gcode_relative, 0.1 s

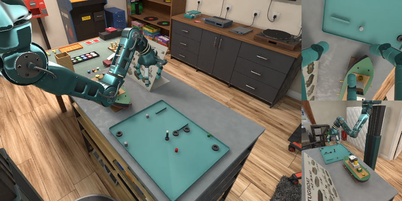R 573 90 1072, 2 0 -100, -96 29 -2, 77, tips 0 -54 153, 38 22 153, -38 22 153. Base. Camera 42 -527 1586, 52 58 -63, 75 -67 0

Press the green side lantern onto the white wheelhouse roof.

G91 G1 X7.6 Y-25.4 Z1.4 A0.0 B0.2 C-3.3 S58.6
M100 (thumb) 0.0 3.8 0.0
M100 (index) -3.4 -1.7 0.0
M100 (middle) 3.4 -1.7 0.0
